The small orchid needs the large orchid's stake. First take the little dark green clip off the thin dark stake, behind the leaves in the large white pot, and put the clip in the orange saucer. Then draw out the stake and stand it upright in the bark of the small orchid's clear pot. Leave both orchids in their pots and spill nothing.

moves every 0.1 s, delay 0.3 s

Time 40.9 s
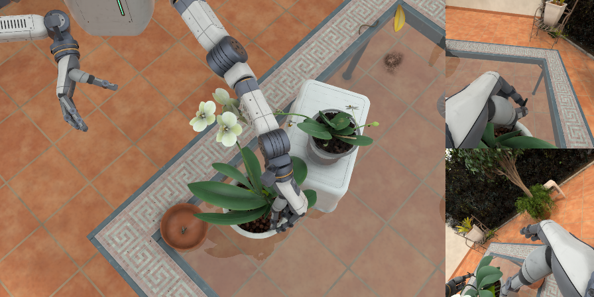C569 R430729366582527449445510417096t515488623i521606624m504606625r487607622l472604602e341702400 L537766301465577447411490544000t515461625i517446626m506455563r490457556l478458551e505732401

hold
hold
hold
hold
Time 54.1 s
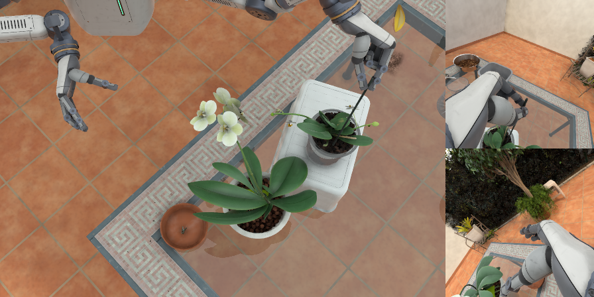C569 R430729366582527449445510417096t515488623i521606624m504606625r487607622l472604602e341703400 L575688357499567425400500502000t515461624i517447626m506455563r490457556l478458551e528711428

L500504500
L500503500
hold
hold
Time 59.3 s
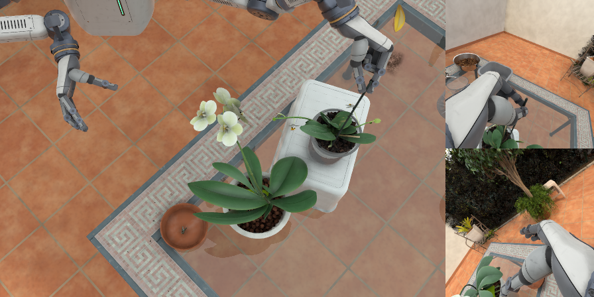C569 R430729366582527449445510417096t515488623i521606624m504606625r487607622l472604602e341703400 L575690357499567425400500502000t515461624i516446626m506455563r490457556l478458551e529714430

hold
hold
hold
hold
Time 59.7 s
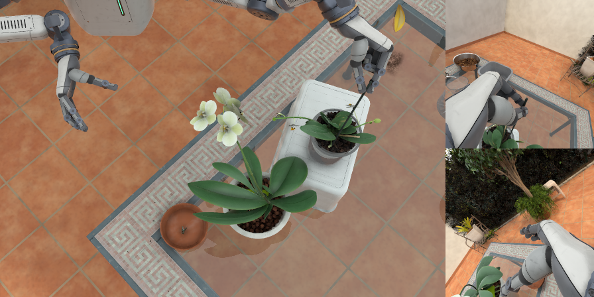C569 R430729366582527449445510417096t515488623i521606624m504606625r487607622l472604602e341703400 L575690357499567425400500502000t515461624i516446626m506455563r490457556l478458551e529714430

L501502499
L501504498
L501505497501500501500
L501505497
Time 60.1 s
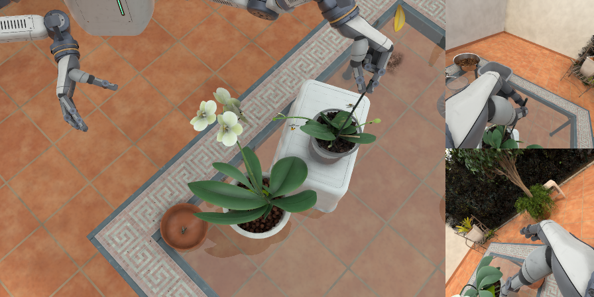C569 R430729366582527449445510417096t515488623i521606624m504606625r487607622l472604602e341703400 L575690357499567425400500502000t515461624i516446626m506455563r490457556l478458551e529714430

L501506496501500500500
L502507497501500500500
L501507498
L500508500
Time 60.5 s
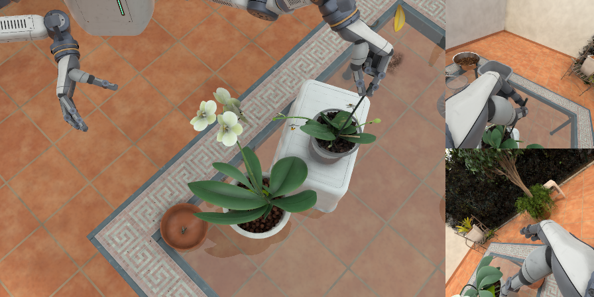C569 R430729366582527449445510417096t515488623i521606624m504606625r487607622l472604602e341703400 L575692356498567426400499502000t515461624i516446626m506455563r490457556l478458551e529714429

L500508500
L500508500
L500508500
L500508500
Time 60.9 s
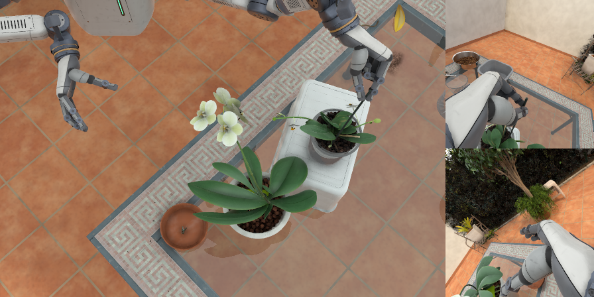C569 R430729366582527449445510417096t515488623i521606624m504606625r487607622l472604602e341703400 L575695356498568427400499502000t515461624i516446626m506455563r490457556l478458551e530716430

L500507500501500500500
L500506500
L500504500
hold
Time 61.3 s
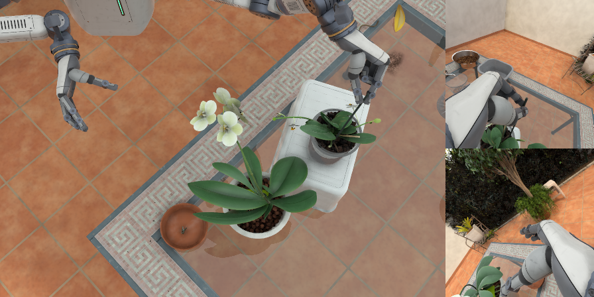C569 R430729366582527449445510417096t515488623i521606624m504606625r487607622l472604602e341703400 L575699355498568427400499502000t515461624i516446626m506455563r490457556l478458551e531718432

hold
hold
hold
hold
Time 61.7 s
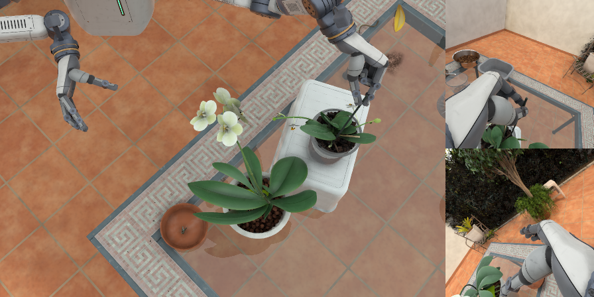C569 R430729366582527449445510417096t515488623i521606624m504606625r487607622l472604602e341703400 L575701356498568427400499502000t515461624i516446626m506455563r490457556l478458551e531718433

hold
hold
hold
hold
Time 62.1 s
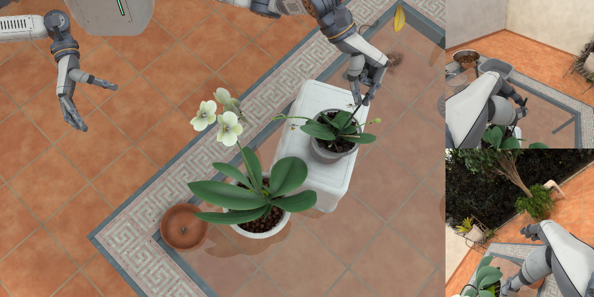C569 R430729366582527449445510417096t515488623i521606624m504606625r487607622l472604602e341703400 L576701356498568427400499502000t515461624i516446626m506455563r490457556l478458551e531718433

Lt501491497i502511496
hold
hold
hold
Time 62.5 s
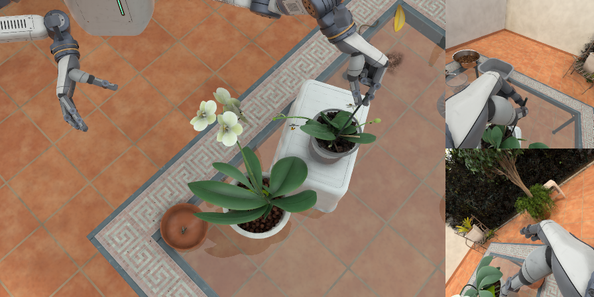C569 R430729366582527449445510417096t515488623i521606624m504606625r487607622l472604602e341703400 L576701356498568427400499502000t515461624i516446626m506455563r490457556l478458551e531718433

hold
hold
hold
hold
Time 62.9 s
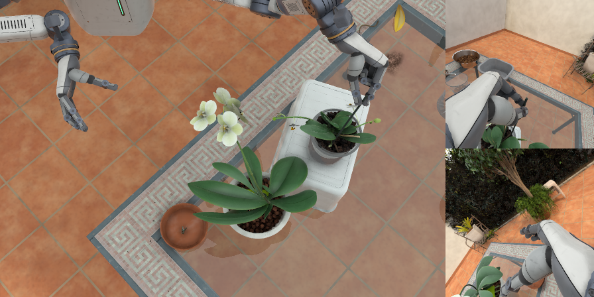C569 R430729366582527449445510417096t515488623i521606624m504606625r487607622l472604602e341703400 L575701356498568427400499502000t515461624i517447626m506455563r490457556l478458551e531718433

hold
hold
hold
hold
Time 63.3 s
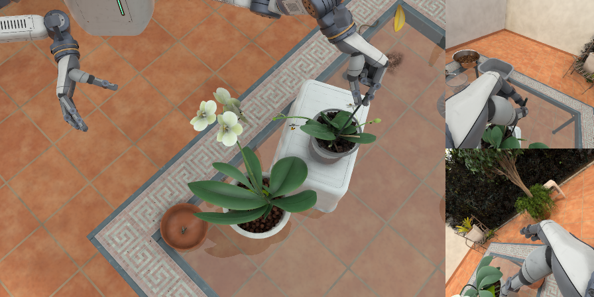C569 R430729366582527449445510417096t515488623i521606624m504606625r487607622l472604602e341703400 L575701356498568427400499502000t515461624i517447626m506455563r490457556l478458551e531718433

hold
hold
hold
hold
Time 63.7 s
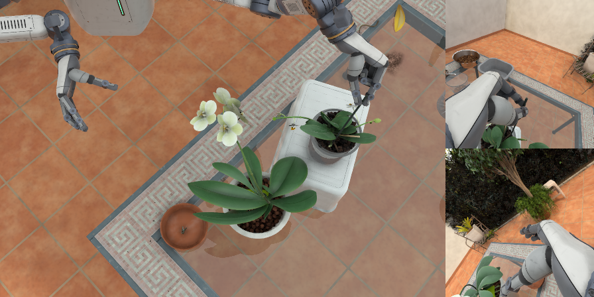C569 R430729366582527449445510417096t515488623i521606624m504606625r487607622l472604602e341703400 L575701356498568427400499502000t515461624i517447626m506455563r490457556l478458551e531718433

hold
L500503500
L499506500
L499508500
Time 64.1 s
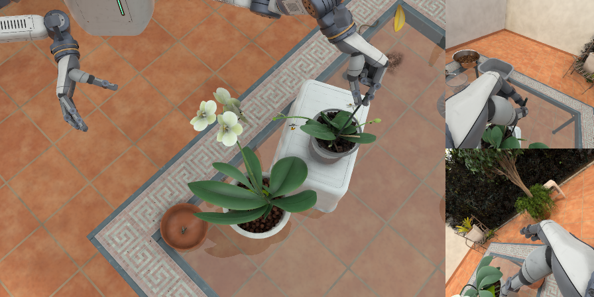C569 R430729366582527449445510417096t515488623i521606624m504606625r487607622l472604602e341703400 L575701356498568427400499502000t515461624i517447626m506455563r490457556l478458551e531718433

L499508500
L500508500
L500509500
L499509500
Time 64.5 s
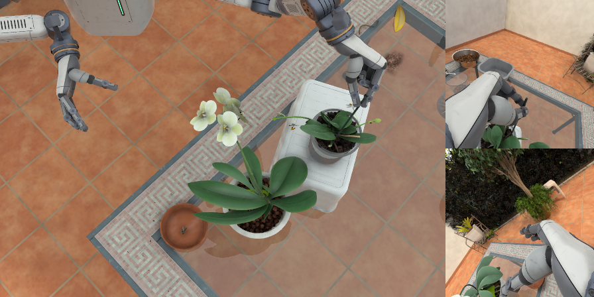C569 R430729366582527449445510417096t515488623i521606624m504606625r487607622l472604602e341703400 L575703355498568427400499502000t515461624i517447626m506455563r490457556l478458551e532720435

L499510500
L499509500
L499509500
L500509500
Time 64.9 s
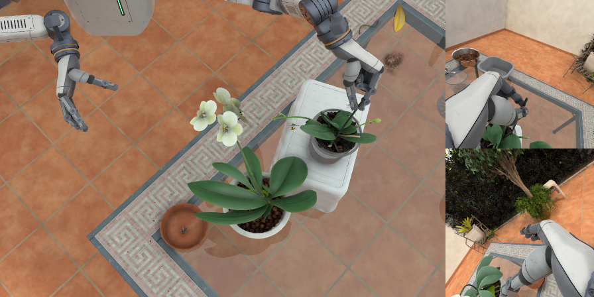C569 R430729366582527449445510417096t515488623i521606624m504606625r487607622l472604602e341703400 L575707355498568427400499502000t515461624i517447626m506455563r490457556l478458551e533721438

L500509500
L499508500
L499507500
L500507500
